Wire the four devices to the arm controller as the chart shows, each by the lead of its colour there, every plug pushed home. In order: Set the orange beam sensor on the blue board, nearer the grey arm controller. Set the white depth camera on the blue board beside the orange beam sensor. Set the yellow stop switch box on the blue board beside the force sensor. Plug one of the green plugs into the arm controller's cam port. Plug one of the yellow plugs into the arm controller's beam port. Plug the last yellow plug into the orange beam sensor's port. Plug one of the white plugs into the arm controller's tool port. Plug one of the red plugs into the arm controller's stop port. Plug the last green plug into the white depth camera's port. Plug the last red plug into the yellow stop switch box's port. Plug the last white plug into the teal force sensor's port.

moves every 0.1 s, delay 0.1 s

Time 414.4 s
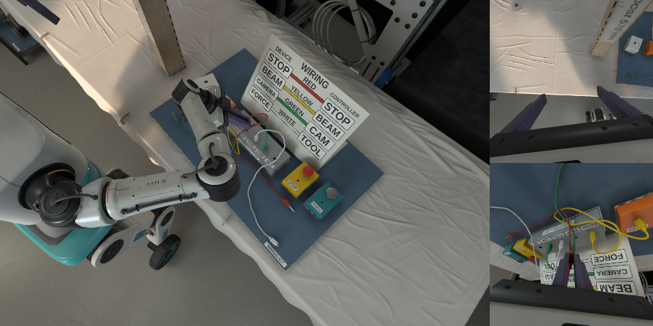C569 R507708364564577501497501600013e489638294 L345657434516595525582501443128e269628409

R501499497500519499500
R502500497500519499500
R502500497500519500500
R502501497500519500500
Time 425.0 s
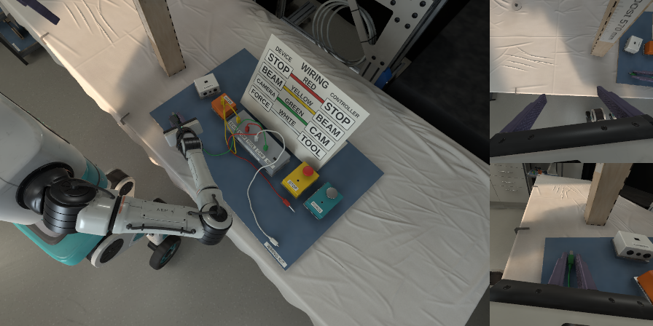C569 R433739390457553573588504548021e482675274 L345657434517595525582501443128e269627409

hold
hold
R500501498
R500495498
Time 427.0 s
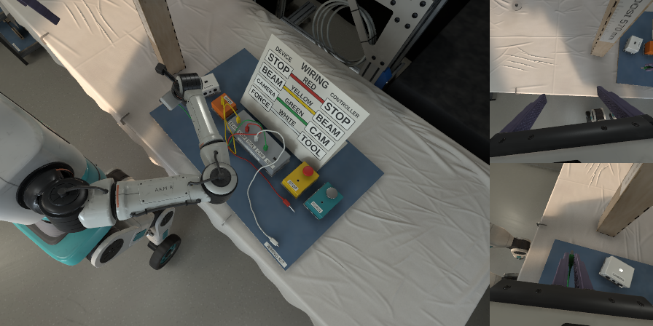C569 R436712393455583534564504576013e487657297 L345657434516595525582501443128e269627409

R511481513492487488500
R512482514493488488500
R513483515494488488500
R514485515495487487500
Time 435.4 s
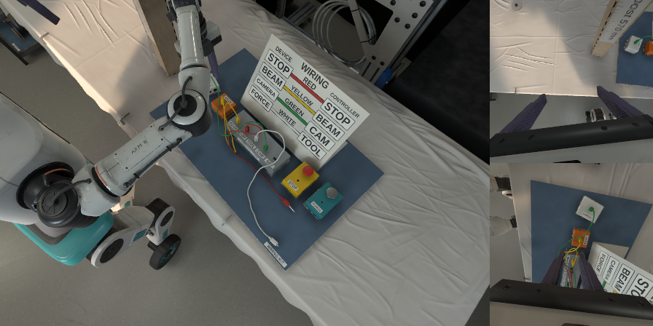C569 R476687391507599487578503563038e475630325 L345657434517595525582501443128e269627409

R514497477505517503500
R516497478505517503500
R517498479505518503500
R516499479505518503500
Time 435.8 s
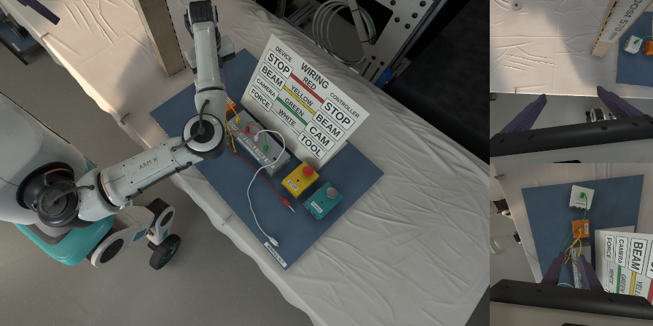C569 R483686381500600494592503540038e483632311 L345657434517595525582501443128e269627409

R516499478505517502500
R516500478506517501500
R516500478506518501500
R516500478505518501500
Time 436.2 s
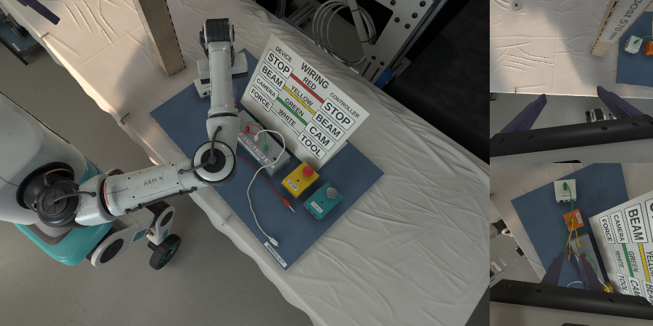C569 R490686371496600503599503514038e489633296 L345657434517595525582501443128e269627409

R515500479505517501500
R515500480506517500500
R516500479506518499500
R516500479505518499500
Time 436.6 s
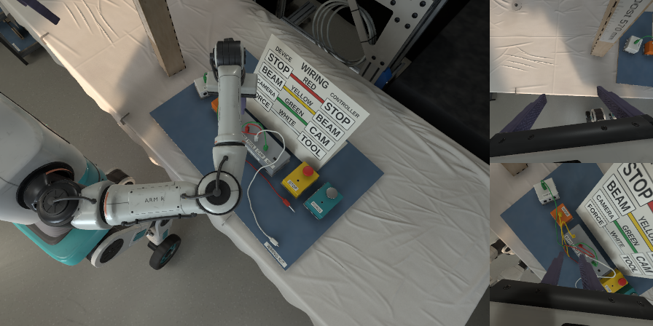C569 R496686362498599513599504487038e491635281 L345657434517595525582501443128e269627409

R515501480505518499500
R515502480505517498500
R515503478505517498500
R516502478505518498500
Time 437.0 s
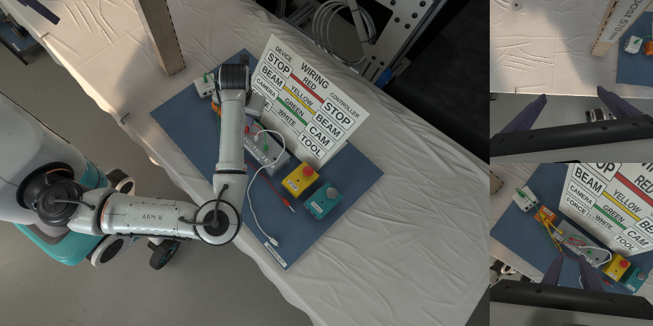C569 R503686353505598521592504461038e490637267 L345657434517595525582501443128e269627409

R515501480505518497500
R515501480505517496500
R514502479505517496500
R514503478504518496500
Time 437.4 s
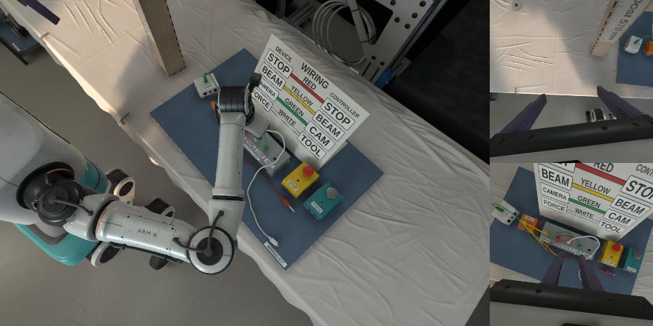C569 R510687343516595526578504438038e487638255 L345657434517595525582501443128e269627409

R515503479504518496500
R515504480504518496500
R515504480503517496500
R516505480502517495500
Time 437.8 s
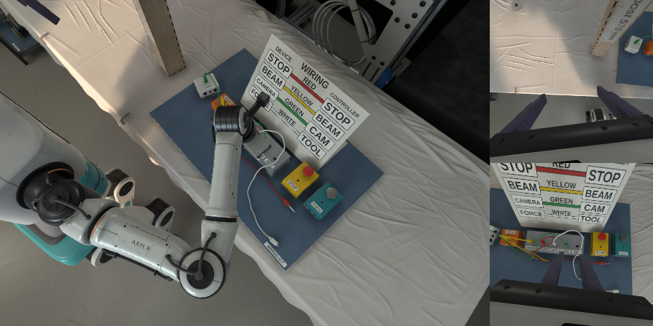C569 R516688334529592526558505419038e484639246 L345657434517595525582501443128e269627409

R517506480502518495500
R516507479502518495500
R515507479502518494500
R514507479502518494500
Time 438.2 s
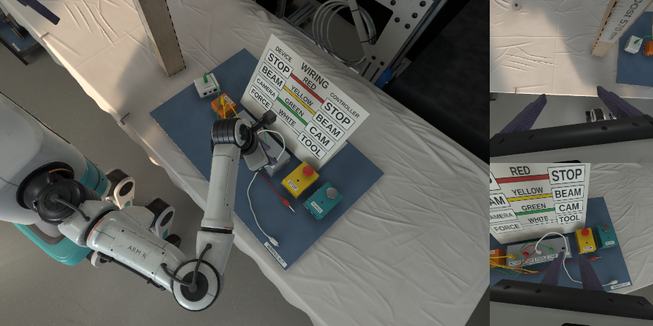C569 R523691325542589520535504406038e481639241 L345657434516595525582501443128e269627409

R514508478501517494500
R513510478500517494500
R512512480500518494500
R512514483500518494500
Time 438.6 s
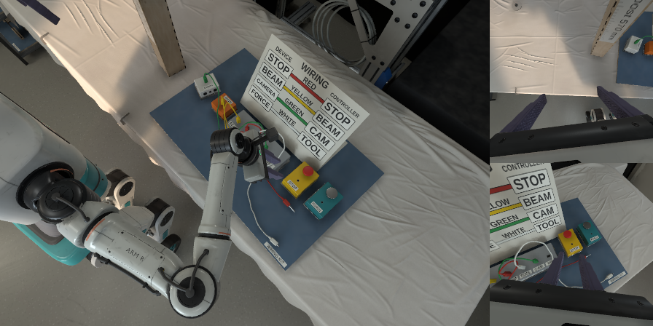C569 R529695316554584508509504400038e480640238 L345657434517595525582501443128e269627409

R511517484499518494500
R510520486499518494500
R508522489499517494500
R506524492498517494500
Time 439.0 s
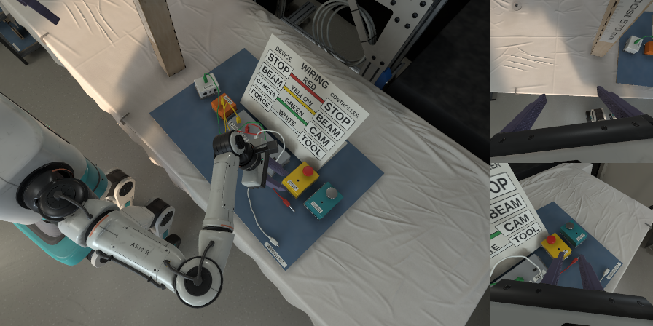C569 R534702309561578492481504402038e482641242 L345657434516595525582501443128e269627409

R504525495498518494500e512507528
R503525496498518494500e511507531
R504524496497518494500e510509533
R502527497497518495500
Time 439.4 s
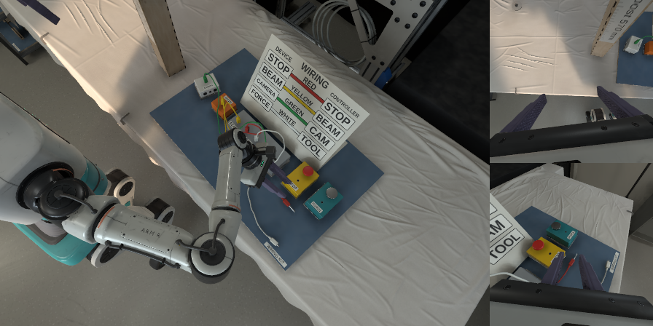C569 R536713306563572472456504410038e487645254 L345657434516595525582501443128e269627409

R501527499497517496500
R499527500496517496500
R498526500496516496500
R499518501498510497500
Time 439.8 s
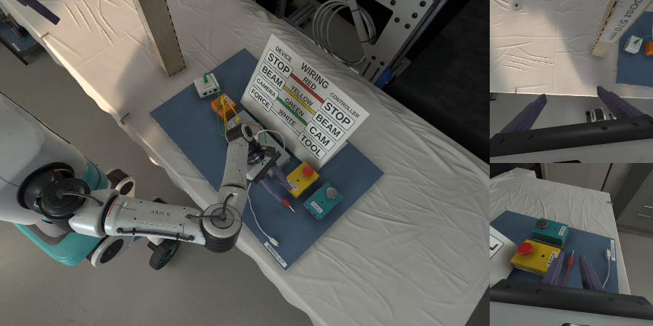C569 R537725305558566452434504425038e490651270 L345657434516595525582501443128e269627409

R500509500
R500503500
hold
hold
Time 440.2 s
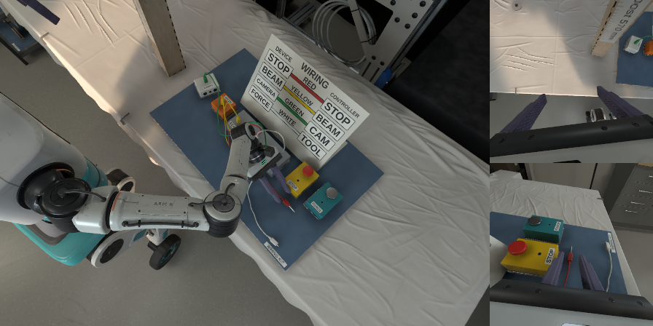C569 R537731305555563445427504432038e490655276 L345657434516595525582501443128e269627409

hold
R506508494500501500484
R511516489500502501500
R509517490
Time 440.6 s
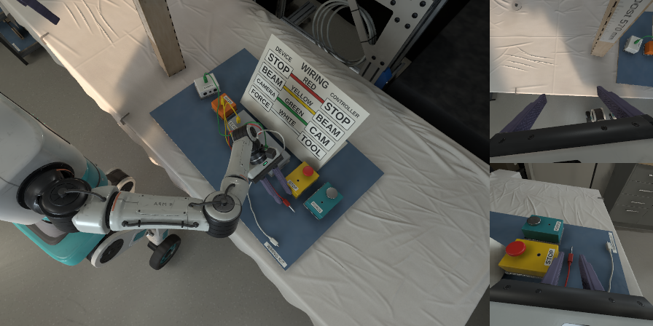C569 R539733303554563445427504432038e490655276 L345657434517595525582501443128e269627409

R505514494
R502512497
R501511499
R500506500
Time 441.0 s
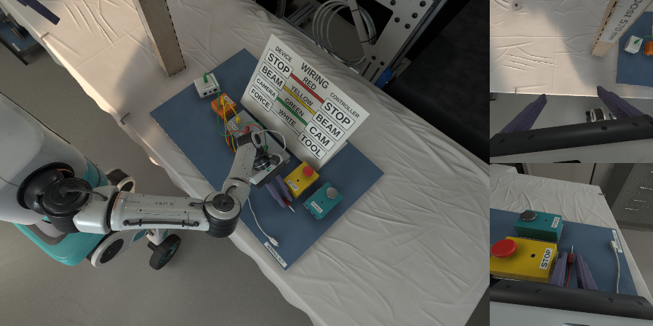C569 R540739301553564444426503433022e489658276 L345657434516595525582501443128e269627409

R500503500
hold
hold
R499503500500500500478
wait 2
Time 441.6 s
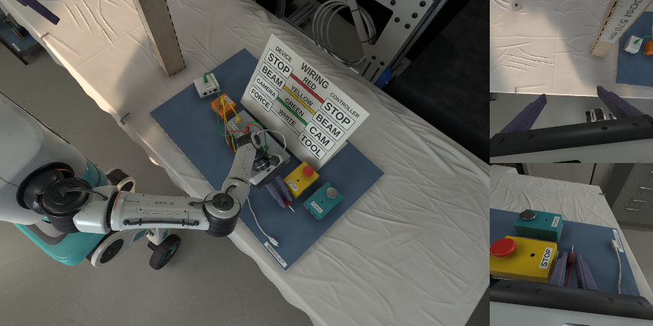C569 R541739301554563444426504433022e489658277 L345657434517595525582501443128e269627409

hold
hold
R500503500
R500502500
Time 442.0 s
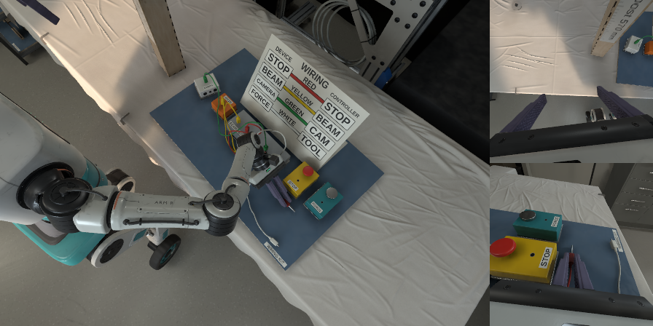C569 R541739301554563444426504433013e489659277 L345657434517595525582501443128e269627409

R500498500
R500492500
R500485499
R500482499
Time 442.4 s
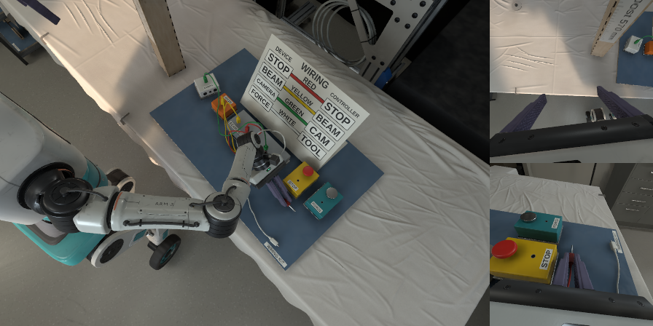C569 R541737301554563445426504433013e489658276 L345657434516595525582501443128e269627409

R500489500
R500496500
R501499500500500500500
hold
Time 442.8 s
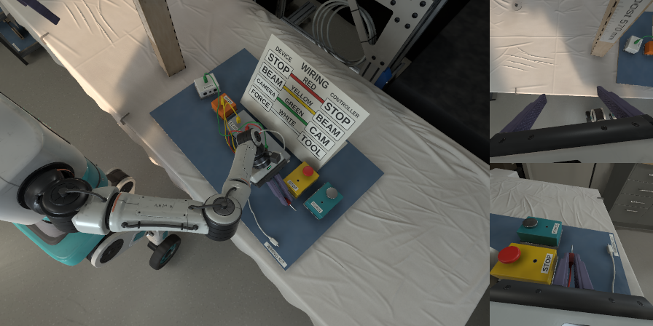C569 R541733301554563444426504433013e489656274 L345657434516595525582501443128e269627409

R500498500501501501500
R499489499506503505500
R499478497511506509500
R500473498513508511500
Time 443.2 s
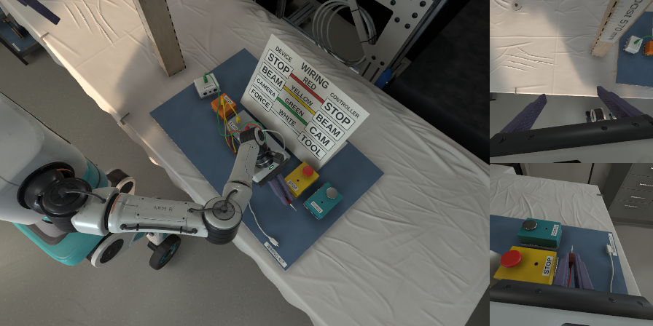C569 R541730301549569447424504435013e490654272 L345657435516595525582501443128e269627409

R501473500513508511500
R502474502513508510500
R503474503514508509500
R503475504515508509500
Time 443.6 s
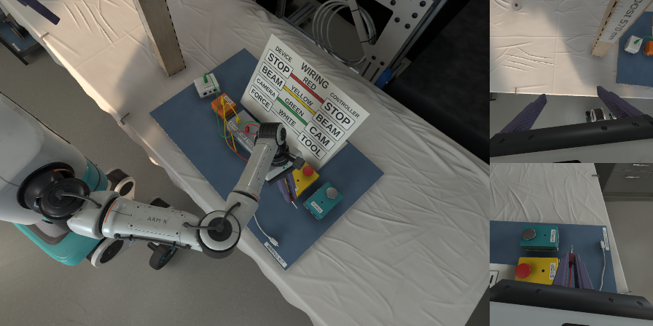C569 R541717301531586459416504446013e489647264 L345657434516595525582501443128e269627409

R504475506515508509500
R505475507515508508500
R505474508515507507500
R504475508515507507500
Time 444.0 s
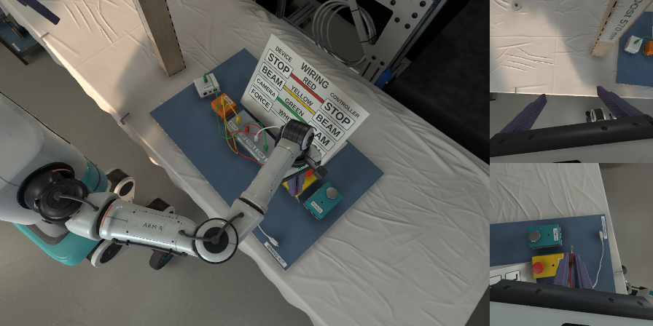C569 R543706304515596477410504458013e489644260 L345657434516595525582501443128e269627409

R505476509515508507500
R506478511515508506500
R506479514516508506500
R508483517516508505500
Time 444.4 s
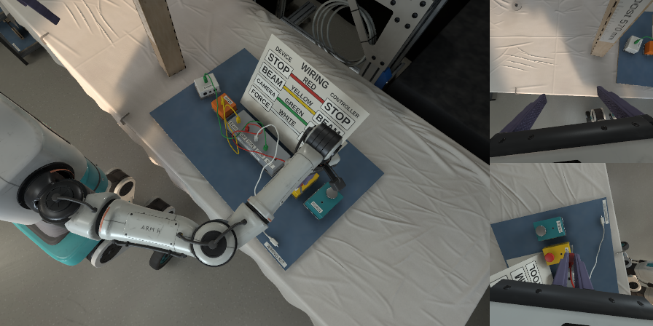C569 R545696308504600500405503469013e489641260 L345657434516595525582501443128e269627409

R510490518516508504500
R509503518517507504500
R507514515517507504500
R505521510517508503500
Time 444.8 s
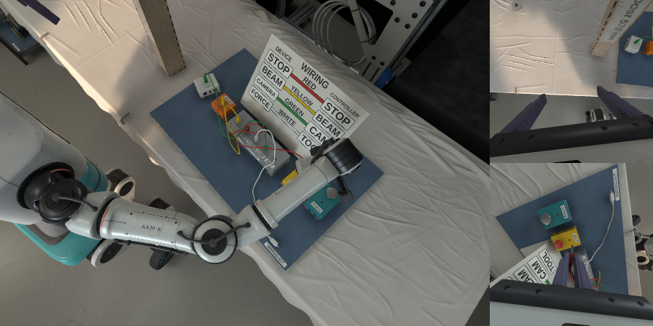C569 R549694316498597525402502481013e489641261 L345657434517595525582501443128e269627409

R503524506517508502500
R502525503518508502500
R502526502518508502500
R502526500517508502500
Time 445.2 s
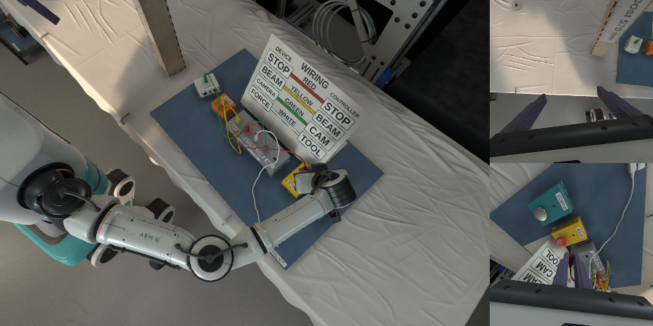C569 R551704318499587549400502494013e487645253 L345657434517595525582501443128e269627409

R500525500515507501500
R500520499509504500500
R500514498
R499508499
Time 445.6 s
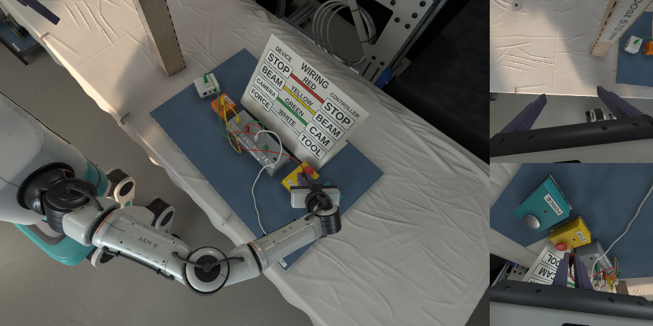C569 R551714318503577564400501503013e484647246 L345657434517595525582501443128e269627409

R498505501500500500500
hold
R500501500
hold
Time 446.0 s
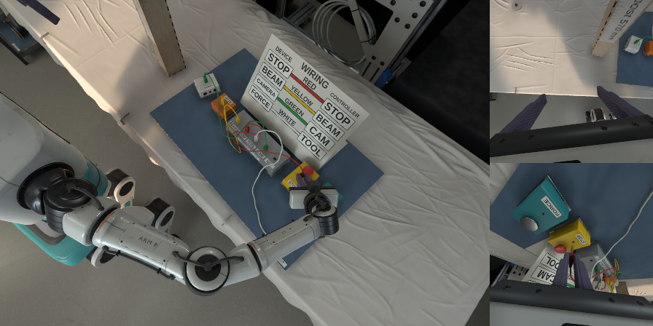C569 R551716318503577564400501503013e484647246 L345657434516595525582501443128e269627409

hold
R499503500
R498505500
R498506499
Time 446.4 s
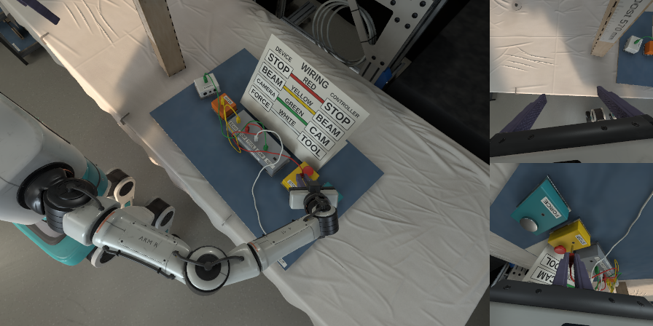C569 R551717318503577564400501503013e484648246 L345657434516595525582501443128e269627409

R499505499
R500506499
R500508500
R499506500
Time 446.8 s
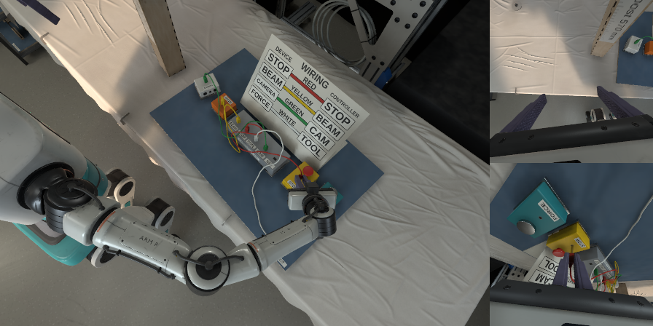C569 R550719318503577564400501503013e484648246 L345657434517595525582501443128e269627409

hold
hold
R499504500
R500508501
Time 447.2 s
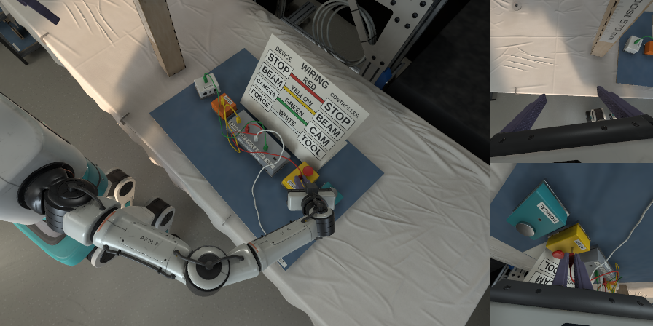C569 R550720318503577564400502503013e484648246 L345657434516595525582501443128e269627409

R500512501
R500515502
R500516502
R500518502
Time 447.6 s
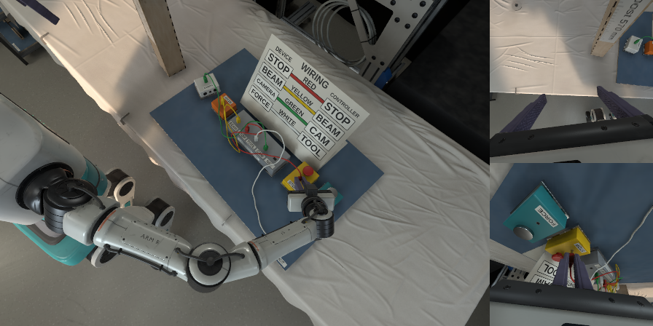C569 R550723317503576565400501503013e484650248 L345657434517595525582501443128e269627409

R500521502e502503506
R500521501e502503506
R500517501
R500513501
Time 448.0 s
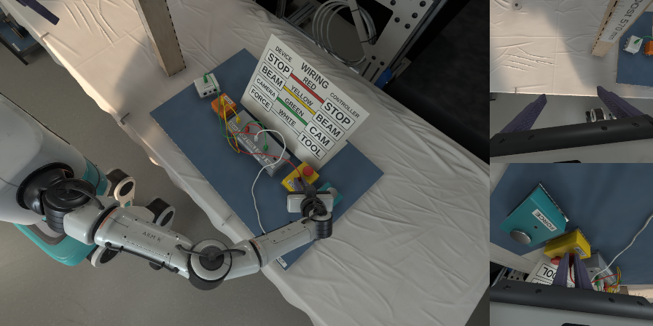C569 R550726318503576565400501503013e485651249 L345657434517595525582500443128e269627409

R500509500
R500505500
R500504500
hold
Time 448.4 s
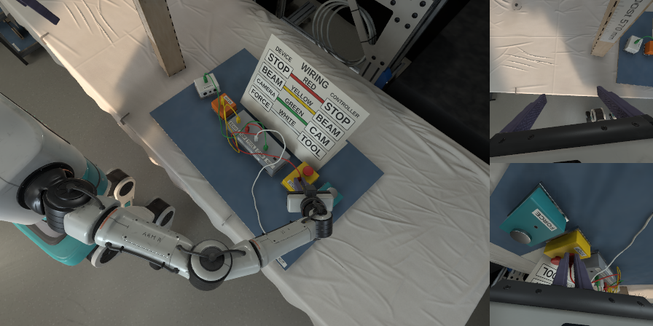C569 R550726318503576564400501503013e485650249 L345657434517595525582501443128e269627409

hold
R501504500499500500515
R501504500500500500513
R501504499500500500500
hold
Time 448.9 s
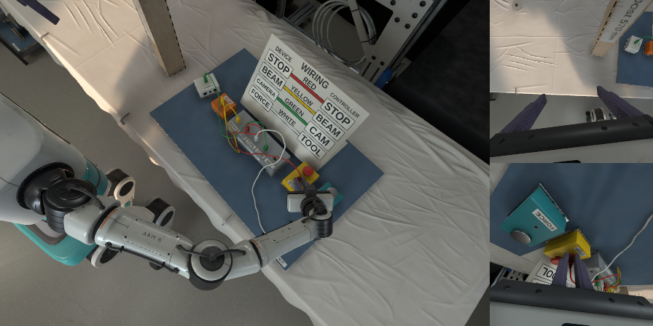C569 R551726317503577564400501503025e485650249 L345657434517595525582501443128e269627409

R500499500
R500494496
R501487490
R501482485
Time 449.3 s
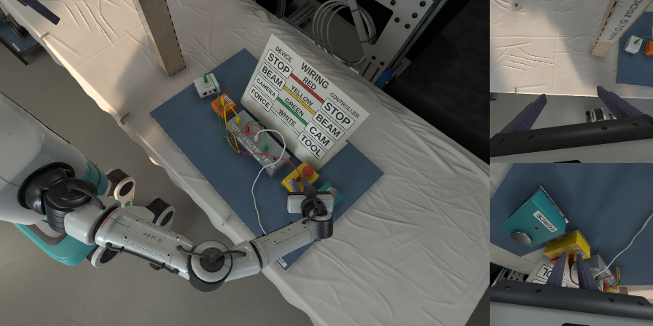C569 R551725316503577564400501502026e484650248 L345657434516595525582501443128e269627409

R500479484499499500512
R499475488494496500500
R499471493487493500500
R499468493484492499500
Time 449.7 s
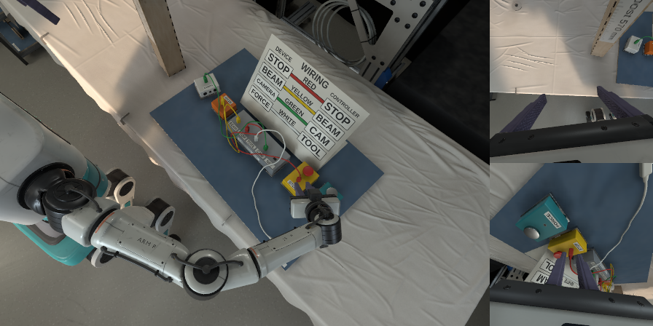C569 R550715310500581559400502498032e483646245 L345657434516595525582501443128e269627409

R499467491483492498500
R496468490483492498500
R494470489483492497500
R490475485483492496500
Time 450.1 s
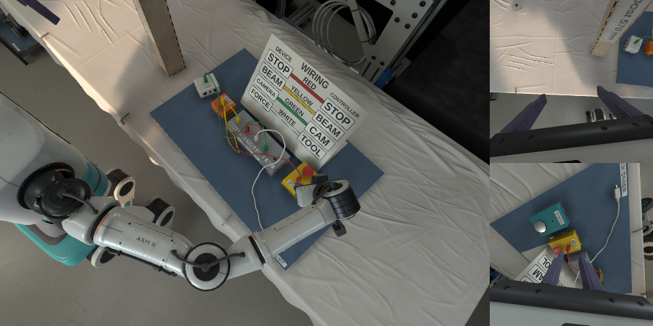C569 R549701306497593537401503486038e485643249 L345657434516595525582501443128e269627409

R486480480484492496500
R482488476484492496500
R480496475484491496500
R479503474484491496500
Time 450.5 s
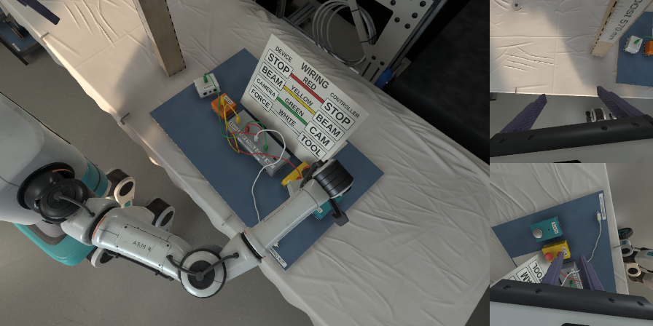C569 R542693297501599512404504473038e484641247 L345657434516595525582501443128e269627409

R480508474485492495500
R480512475485492494500
R481515476485492494500
R483519477485492494500
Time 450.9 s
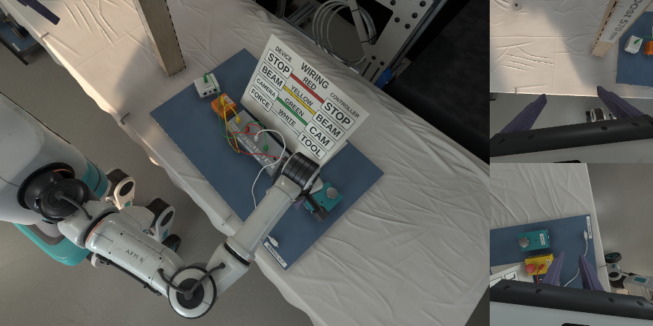C569 R533697286510599489409505460038e480640239 L345657434516595525582501443128e269627409

R486522479485492493500
R488524481486492493500
R489526484486492492500
R491528486486492491500
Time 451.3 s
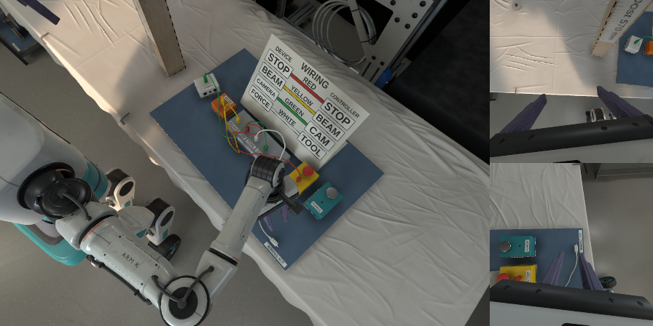C569 R527707277524592470415505448038e477639233 L345657434516595525582501443128e269627409

R493530488487492491500
R496533490487492491500
R498534491487492490500
R500531494489492491500
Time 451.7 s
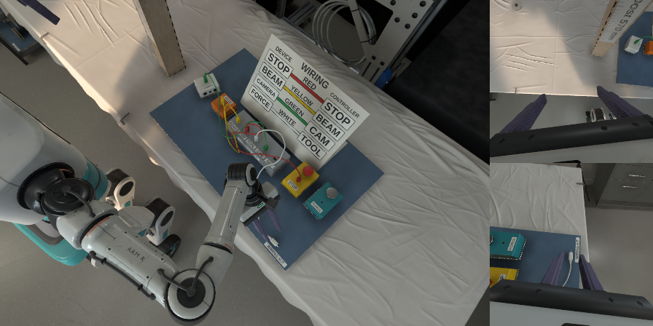C569 R525721272541580455423504437038e478640235 L345657434516595525582501443128e269627409

R500526497491493492500
R500517499495496495500
R500508499
R500503499
